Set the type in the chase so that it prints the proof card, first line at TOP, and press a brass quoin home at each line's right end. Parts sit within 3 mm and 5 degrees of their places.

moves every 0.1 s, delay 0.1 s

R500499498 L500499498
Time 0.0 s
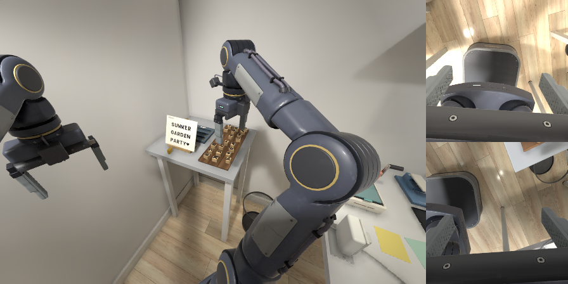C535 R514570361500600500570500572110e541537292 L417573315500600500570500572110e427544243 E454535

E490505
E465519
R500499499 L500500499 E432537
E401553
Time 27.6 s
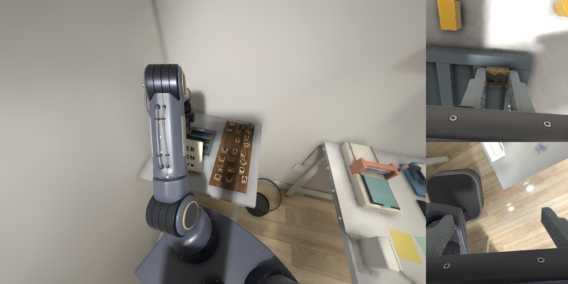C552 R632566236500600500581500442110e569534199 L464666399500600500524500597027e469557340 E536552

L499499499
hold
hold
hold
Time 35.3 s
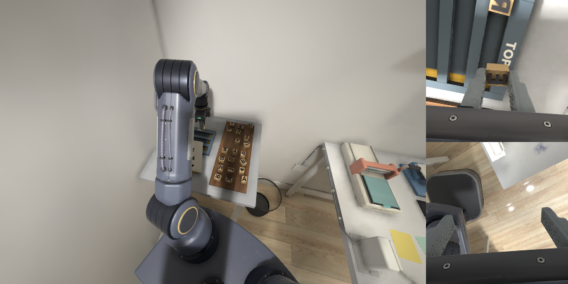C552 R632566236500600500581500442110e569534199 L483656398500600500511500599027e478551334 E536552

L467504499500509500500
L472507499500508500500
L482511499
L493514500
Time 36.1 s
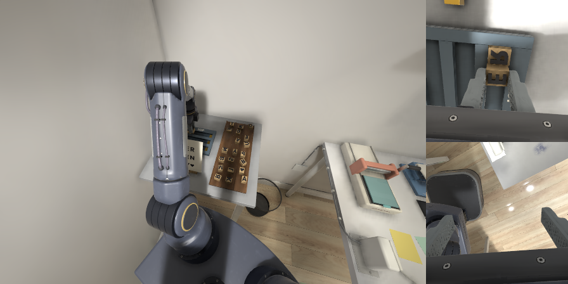C552 R632566236500600500581500442110e569534199 L470663397500600500523500597027e471554337 E536552

L500499499500501500500
hold
L499499499500500500500
hold
L500500500
hold
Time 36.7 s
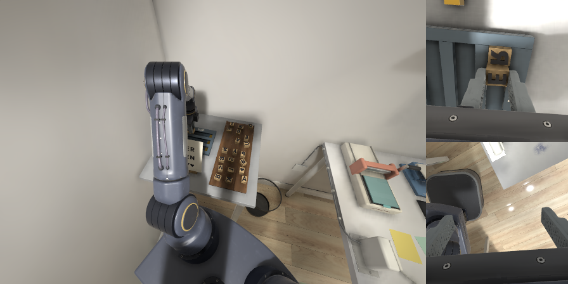C552 R632566236500600500581500442110e569534199 L470663397500600500524500597027e471554337 E536552

L500501500
L500502499
L500503499
L500504499
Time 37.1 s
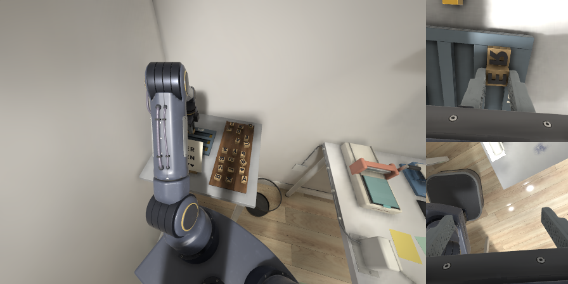C552 R632566236500600500581500442110e569534199 L470664398500600500524500597027e472554338 E536552

L499504500
L498504500
hold
L498500500
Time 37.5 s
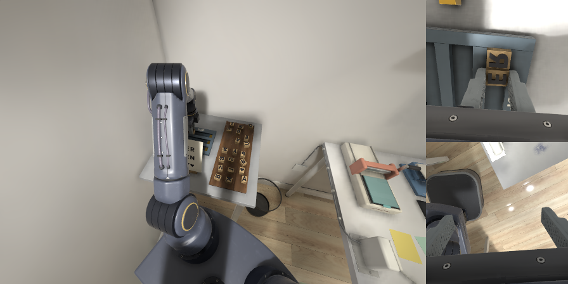C552 R632566236500600500581500442110e569534199 L470666398500600500524500597027e472555339 E536552

hold
hold
L498499500500499500514
L498499500500499500509
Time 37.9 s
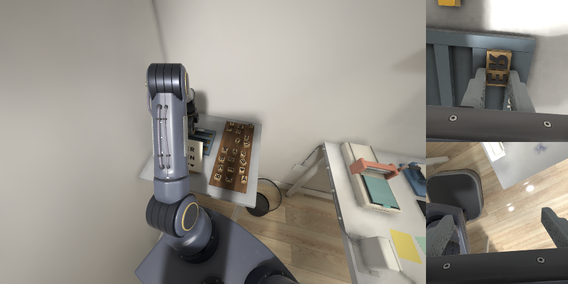C552 R632566236500600500581500442110e569534199 L470666398500600500524500597027e471556339 E536552

hold
L499499500501500501500
hold
hold
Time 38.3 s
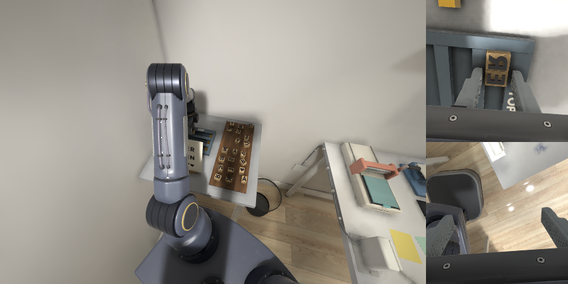C552 R632566236500600500581500442110e569534199 L469666398500600500523500597036e472556339 E536552

hold
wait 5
L500496499
L501491499
L504484500500503500500
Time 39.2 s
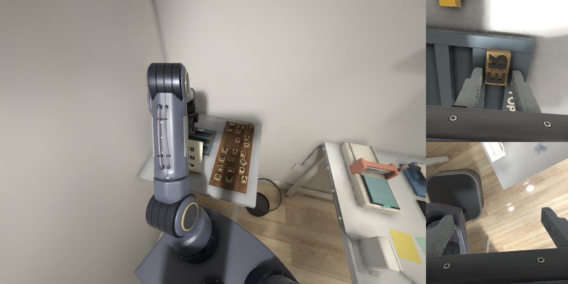C552 R632566236500600500581500442110e569534199 L470665398500600500523500597036e472555339 E536552

L509480500500507500500
L519484500500512500500
L527490501500517500500
L529494502500519500500
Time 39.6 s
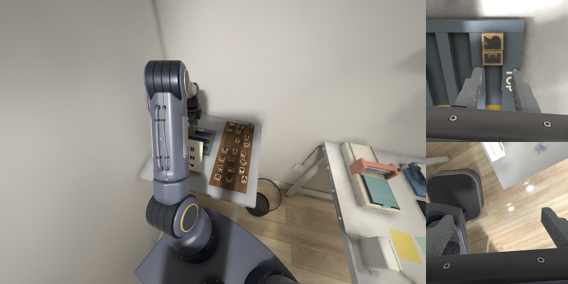C552 R633566236500600500581500442110e569534199 L477658399500600500539500592036e473553336 E536552

L530496502500520500500
L529497502500520500500
L530498503500520499500
L529498504500519500500
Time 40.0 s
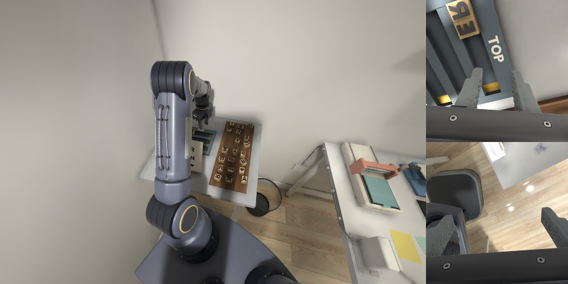C552 R632566236500600500581500442110e569534199 L488657400500600500561500579036e476553336 E536552

L529499503500519500500
L529500502500520500500e506507506
L528500502500520500500
L528499503500519500500
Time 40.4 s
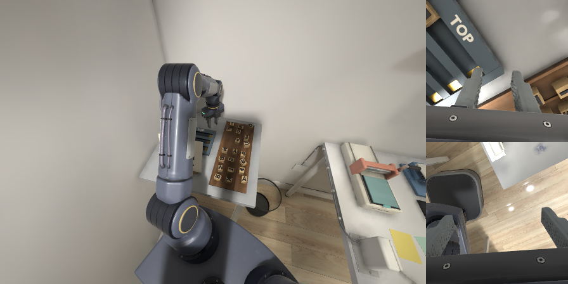C552 R632566236500600500581500442110e568534199 L500657401500600500581500558036e479555338 E536552

L529498503500519499500
L529499502500520499500
L529501502500520500500
L529501503500520500500
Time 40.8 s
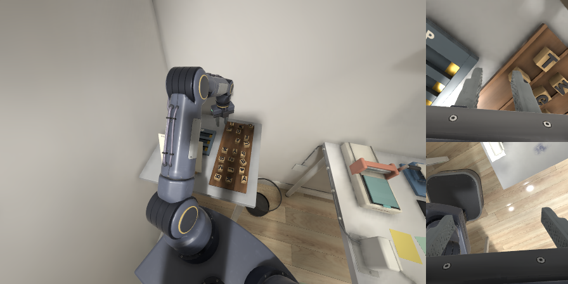C552 R632566236500600500581500442110e568534199 L513657403500600500594500533036e483559341 E536552

L530500503500520500500
L530501503500519500500
L530502503500519500500
L529502503501520499500
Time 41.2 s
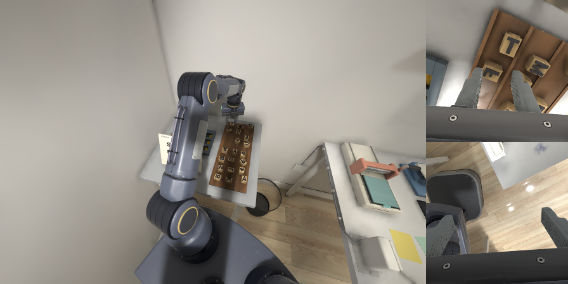C552 R632566236500600500581500442110e568534199 L525657404499600499600501505036e489563343 E536552

L529503502501519499500
L526506502500517500500
L521510502500514500500
L511514501500508500500
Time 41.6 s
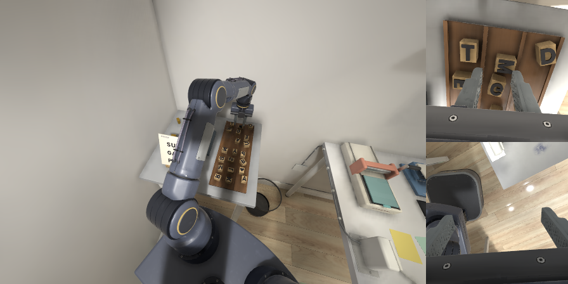C552 R632566236500600500581500442110e568534199 L537660406499600499598500478036e495570346 E536552

L502516500
L498513500
L499509499
hold
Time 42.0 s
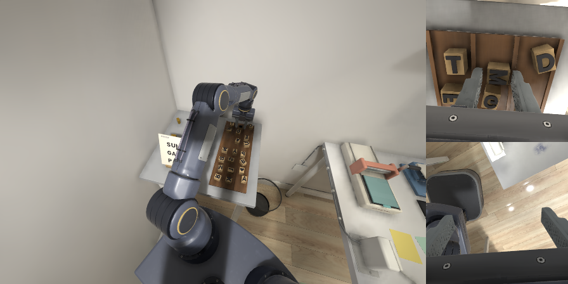C552 R632566235500600500581500442110e568534199 L539666406499600499596500474036e498574348 E536552

hold
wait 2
L499499500500500500487
hold
hold
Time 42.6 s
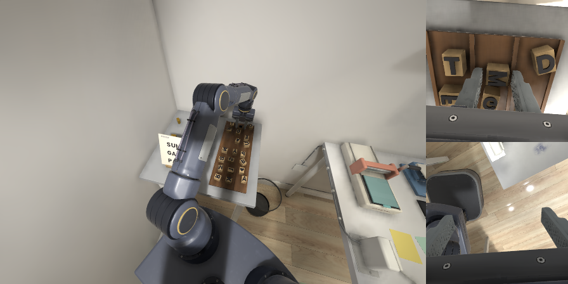C552 R632566235500600500581500442110e568534199 L539666406499600500596500474036e498574348 E536552

hold
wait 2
L500496499500500500495
L500491498
L499483498
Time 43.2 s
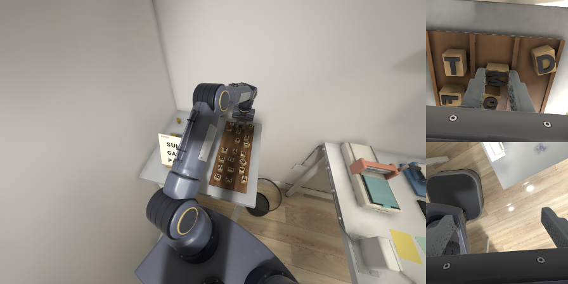C552 R632566236500600500581500442110e568534199 L539666406499600499596500474027e498574348 E536552

L497478498500499499500
L489480498500493499500
L480486497500486500500
L474492497500482500500
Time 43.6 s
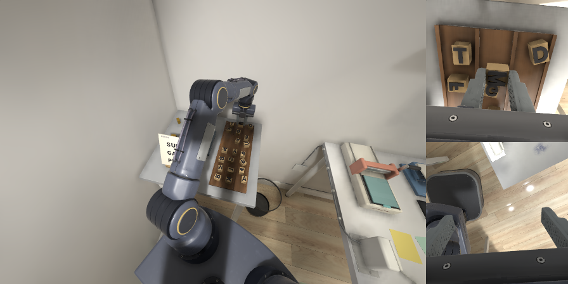C552 R632566235500600500581500442110e568534199 L537658405500600500597500478027e495570346 E536552

L473495497500481500500
L473497496500481500500
L474498495500482501500
L475497495500482501500
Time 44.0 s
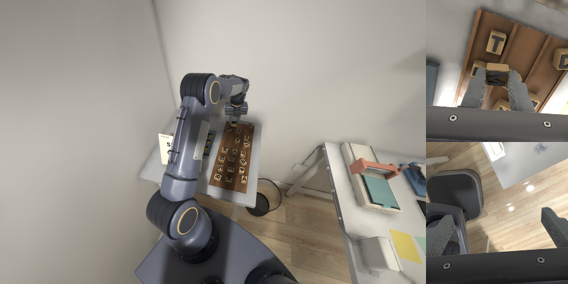C552 R632566235500600500581500442110e568534199 L525656404500600500600500508027e489562343 E536552

L474497495500482500500
L473496495500482500500
L472497496500482500500
L473498496500481500500
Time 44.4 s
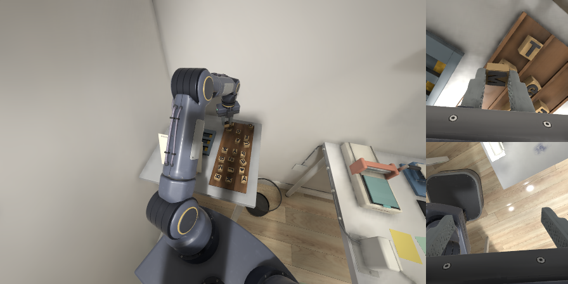C552 R632566236500600500581500442110e568534199 L515655402500600500594500533027e484558340 E536552

L475499495500481500500
L475499496500482500500
L475500496500482500500
L473500496500481500500
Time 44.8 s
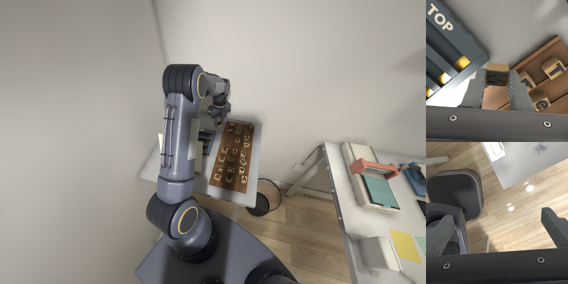C552 R632566236500600500581500442110e568534199 L506655401500600500584500554027e482555338 E536552

L474500495500482500500
L474500495500482500500
L475500496500482500500
L475500496500482500500
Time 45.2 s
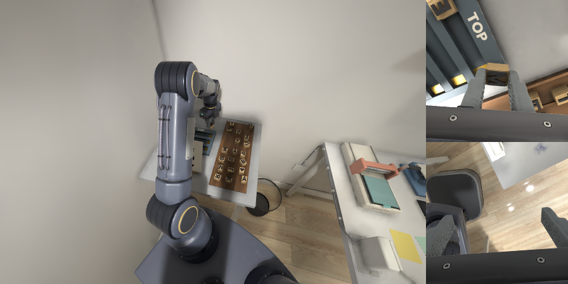C552 R632566236500600500581500442110e569534199 L495655399500600500566500575027e478553336 E536552

L475500495500482500500
L475501496500482500500
L474503496500481500500
L475505496500482500500
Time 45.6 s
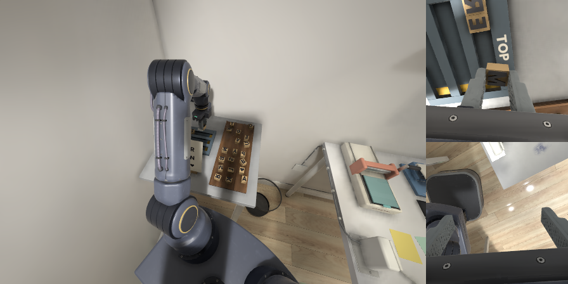C552 R632566236500600500581500442110e569534199 L484656398500600500544500590027e475551334 E536552

L479507496500486500500
L487511497500491500500
L495514499
L499512499
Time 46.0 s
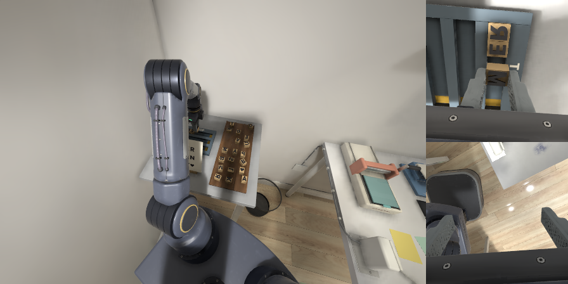C552 R632566236500600500581500442110e569534199 L476660396500600500524500597027e473553336 E536552

L500507499
hold
hold
hold
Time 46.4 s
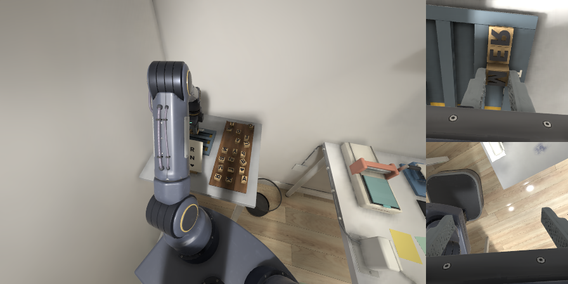C552 R632566236500600500581500442110e569534199 L476663396500600500524500597027e474553337 E536552

hold
L499500499
L499501499
L500502499
L500503499
L500504499
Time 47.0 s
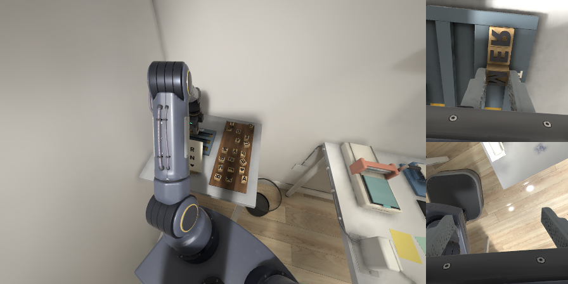C552 R632566236500600500581500442110e569534199 L476664396500600500524500597027e474554337 E536552

L499504499
L498503500
L497502500
hold
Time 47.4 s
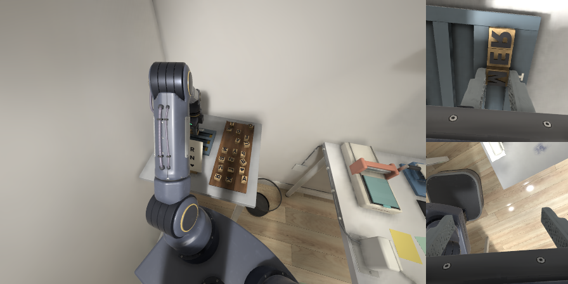C552 R632566236500600500581500442110e569534199 L476665396500600500524500597027e474554338 E536552

L498499499
L499499499
hold
hold
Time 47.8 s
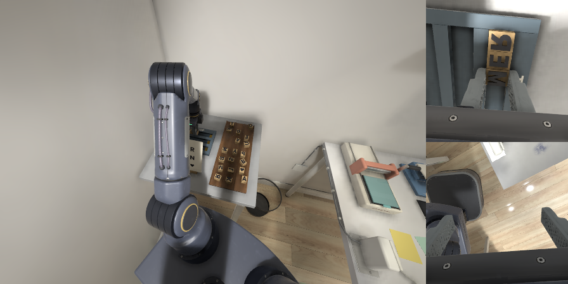C552 R632566236500600500581500442110e569534199 L475666396500600500524500597027e473555338 E536552

L499499499500500500515
L499499499500500500509
hold
hold
hold
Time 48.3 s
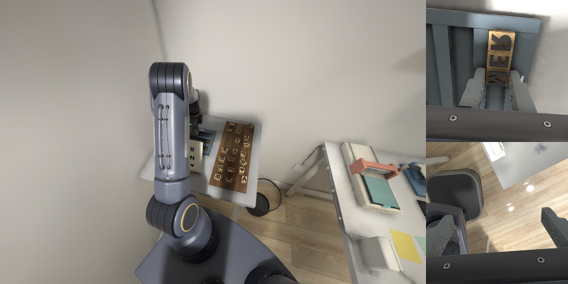C552 R632566236500600500581500442110e569534199 L475666396500600500524500597037e473555338 E536552

hold
hold
hold
L500496500
L501491499
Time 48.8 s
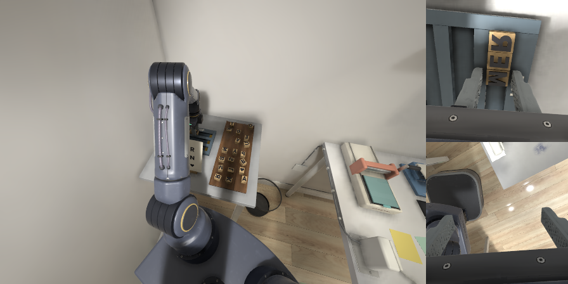C552 R632566236500600500581500442110e569534199 L475665396500600500524500597036e473555338 E536552

L504485497500503500500
L508482493500507500500
L514486488500512500500
L519492484500517500500
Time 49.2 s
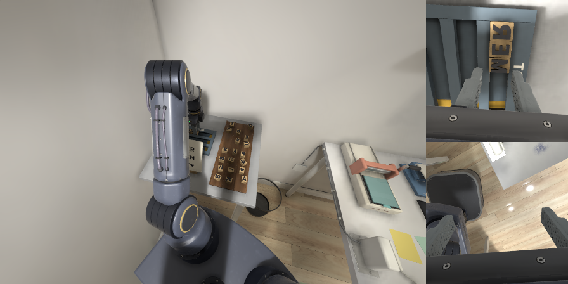C552 R632566236500600500581500442110e569534199 L478659395500600500530500595036e473552335 E536552

L522495482500519500500
L521496483500519500500
L520496483500520500500
L519497483500520500500
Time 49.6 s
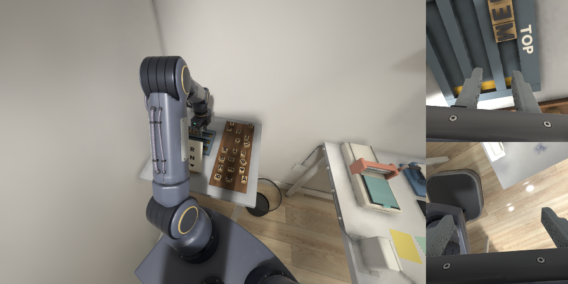C552 R632566236500600500581500442110e569534199 L486658388500600500555500584036e474548330 E536552

L518498483500519500500
L517499483500519500500
L516498484500519500500
L515498484500519500500
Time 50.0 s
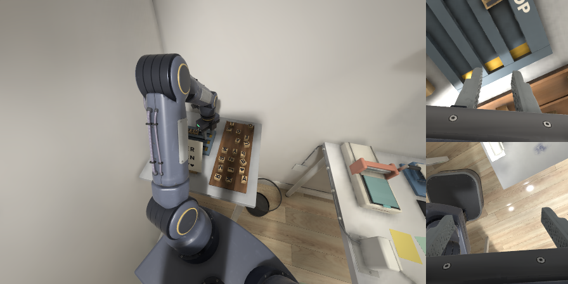C552 R632566236500600500581500442110e569534199 L494657381500600500576500565036e474546327 E536552

L515498483500520500500
L514498484500520499500
L513499484500519499500
L512499485500518500500
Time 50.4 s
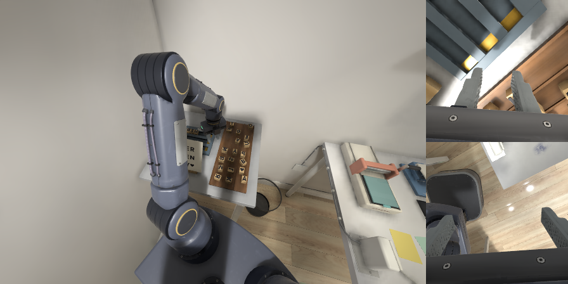C552 R632566236500600500581500442110e569534199 L500656374500600500592500540036e473544325 E536552

L511499485500519500500
L511499484499520500500
L510499485500520500500
L509499485500519500500
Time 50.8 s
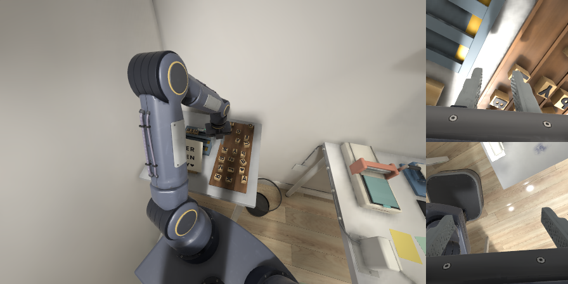C552 R632566236500600500581500442110e569534199 L505656368500600500599500513036e473543323 E536552

L509500485500519500500
L508500486500519500500
L507500487500519500500
L506499486500520500500
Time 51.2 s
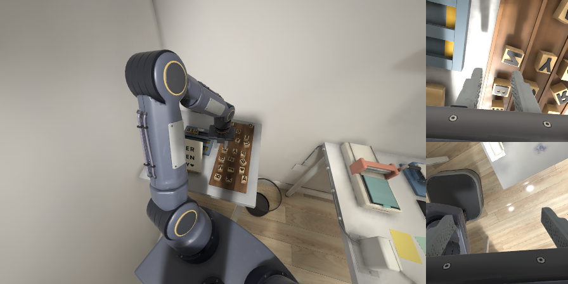C552 R632566236500600500581500442110e569534199 L510656362500600500598500481036e472542321 E536552

L506499486500519500500
L505499487500519500500
L504500487500520500500
L503500488500520500500
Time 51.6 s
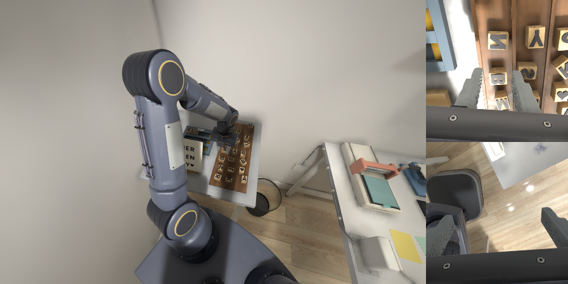C552 R632566236500600500581500442110e569534199 L512656357500600500591500458036e472541321 E536552

L502501488500519500500
L502501488500519500500
L500501488499519500500
L500500488499519500500
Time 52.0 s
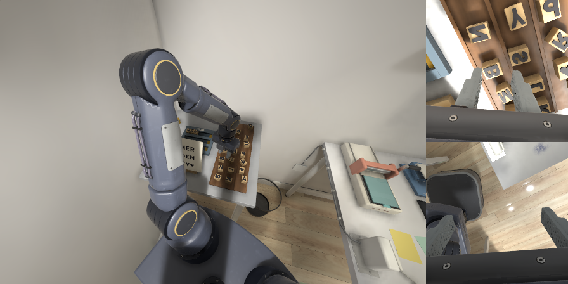C552 R632566236500600500581500442110e569534199 L513657352500600500575501434036e471541320 E536552

L498500489500519500500
L497500489500520500500
L496500489500519500500
L497501489500519500500
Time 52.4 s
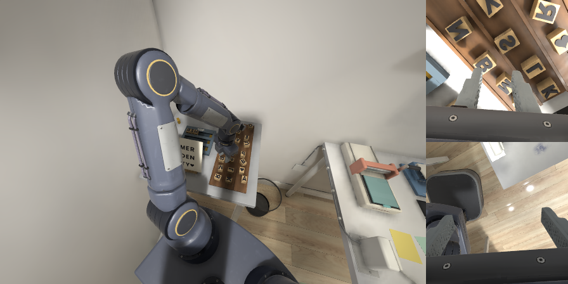C552 R632566236500600500581500442110e569534199 L512657348499600500553500415036e469541319 E536552

L496501489500519499500
L494501489500519500500
L493502489500520500500
L493503490500519500500
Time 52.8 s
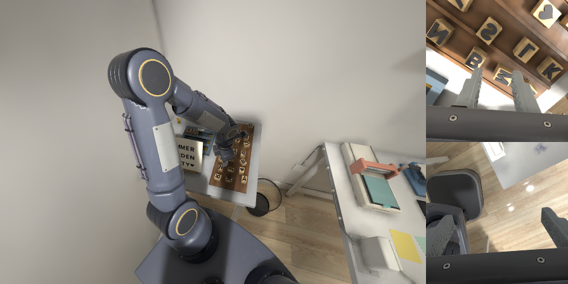C552 R633566236500600500581500442110e569534199 L511658343499600500527500404036e466540318 E536552

L494505491500516500500
L494509492500514500500
L496513495
L499516498500503500500
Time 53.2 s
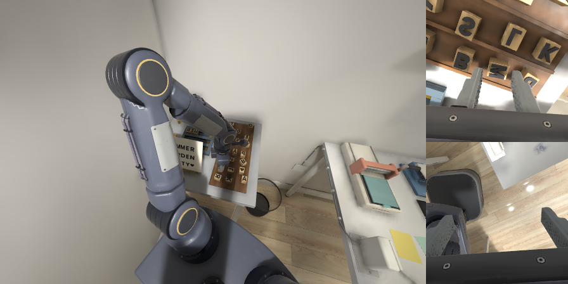C552 R633566236500600500581500442110e569534199 L508661340500600500504500400036e465540318 E536552

L500513500
L499508499
L498503499
hold
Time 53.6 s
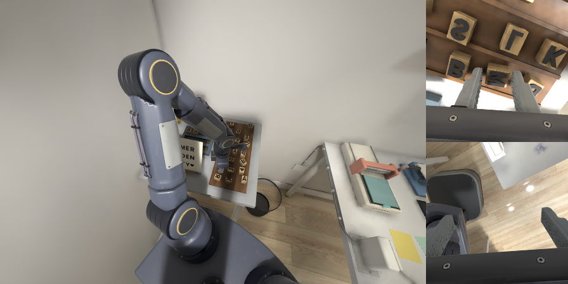C552 R633566236500600500581500442110e569534199 L508666340500600500504500400036e468542322 E536552

hold
hold
hold
hold
L499500500
hold
hold
hold
L499499499500500500487
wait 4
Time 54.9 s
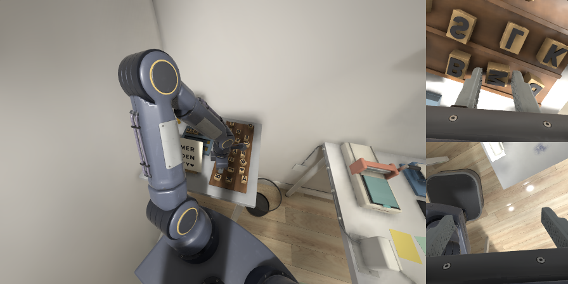C552 R633566236500600500581500442110e569534199 L508666340499600500504500400035e469542322 E536552

hold
hold
L500500500500500500495
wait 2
L499500499
L499498499
L499494499
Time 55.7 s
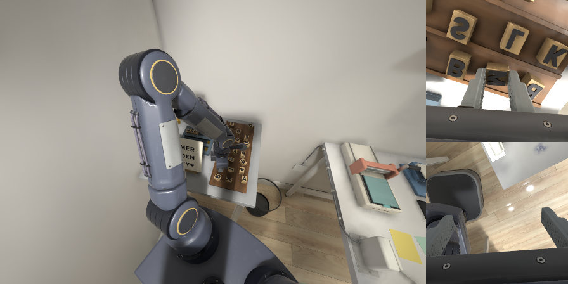C552 R633566236500600500581500442110e569534199 L508666340499600500504500400027e469542322 E536552

L500487500
L501478500500499499500
L503477502500495499500
L504484506500487500500
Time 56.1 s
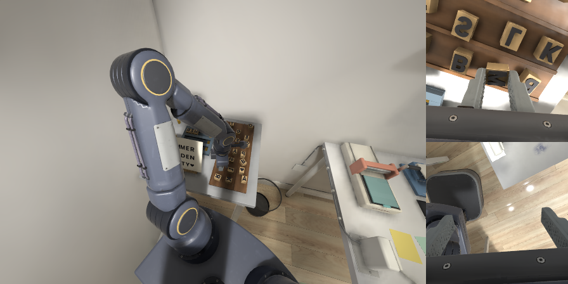C552 R633566236500600500581500442110e569534199 L508661340500600500504500400027e465540318 E536552

L506492509500482500500
L506496509500481500500
L505497509500481500500
L504497509500481500500
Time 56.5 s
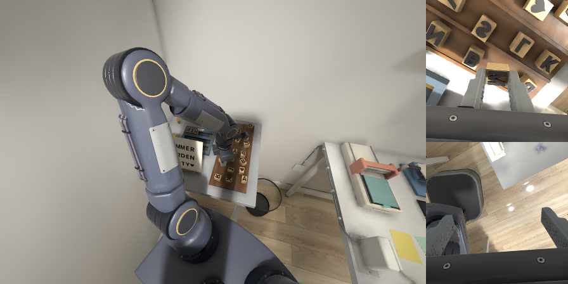C552 R633566236500600500581500442110e569534199 L511656344500600500530500405027e466540317 E536552

L504498509500480500500
L503498510500480500500e503502505
L502498510500480500500
L500499510501481500500
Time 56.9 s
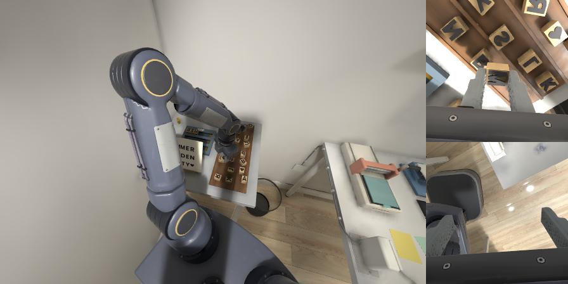C552 R633566236500600500581500442110e569534199 L513655348500600500556500417027e467540319 E536552

L500499510501481500500
L500498510500480500500
L499498510500480500500
L498499511500481500500
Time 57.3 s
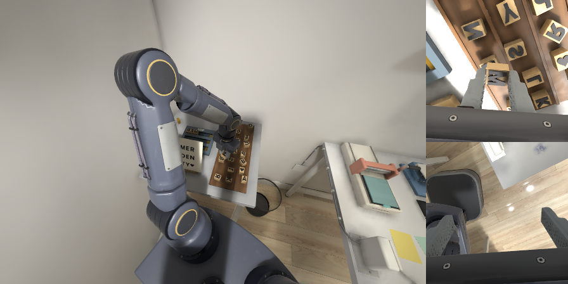C552 R633566236500600500581500442110e569534199 L513655353500600500577500436027e469541320 E536552

L497499511500481500500
L497498511500481500500
L497498512500481500500
L497499513501481499500
